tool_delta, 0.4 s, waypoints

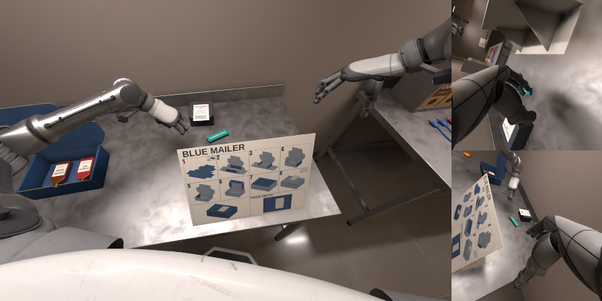R 316 327 382, 0 100 0, -82 0 57, 104, tips 9 -10 133, 25 113 135, 6 113 135, -11 113 131. L -208 546 502, 6 94 34, -94 -6 33, 47, tips 13 -19 134, 26 -83 135, 7 -83 135, -11 -44 72. Base. Camera 677, 0 81 58, 100 0 0

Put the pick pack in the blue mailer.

R500499500500500500500t500500500i500501500m500501500r499499501 L422401525518501549499t500500500i500500500m500500500r500500500 B500500500
